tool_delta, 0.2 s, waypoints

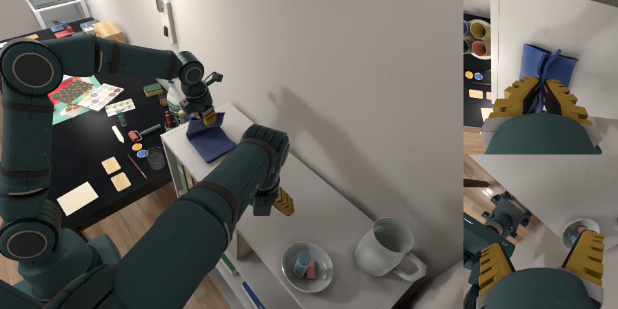R 48 542 329, 0 100 0, 100 0 -1, 87. L -90 589 692, 17 98 13, 61 0 -79, 2. Camera 689, -1 74 67, 100 2 0

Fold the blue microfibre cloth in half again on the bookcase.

R500500500500500500499 L496525513519500504501
